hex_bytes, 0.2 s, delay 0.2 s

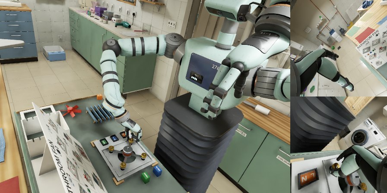R 27 609 643, 1 100 1, 95 -1 -31, 19, tips 13 18 105, 13 61 105, 5 37 62. L 151 143 263, 0 100 0, 76 0 65, 81, tips 13 10 103, 18 -89 104, 3 -90 105. Base. Camera 1512, 7 51 86, 99 -14 0

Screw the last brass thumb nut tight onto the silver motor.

7F87F37F5800800800C53800800800800800800800800800800800800800800800000800800800800800800800800800800800800
